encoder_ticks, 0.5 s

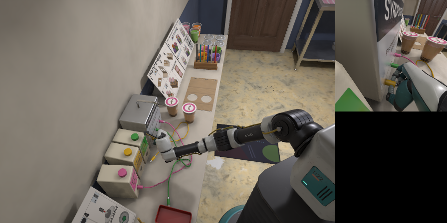R joints 16 34 53 -15 -71 138, 381 -680 37, 37 -35 -86, -68 -73 0, 2, tips 16 35 105, 18 59 107, 6 45 62, -10 43 56, -22 42 51. Torso joints 423. Base. Camera 512 68 1099, -20 -65 -74, -91 40 -10
2226,2437,2652,1881,1237,3619,2,16,35,105,18,59,107,6,45,62,-10,43,56,-22,42,51,423,0,0,2048

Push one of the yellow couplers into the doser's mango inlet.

2267,2428,2595,1853,1265,3630,0,20,53,95,22,40,96,6,45,62,-10,44,56,-21,42,50,423,0,0,2048
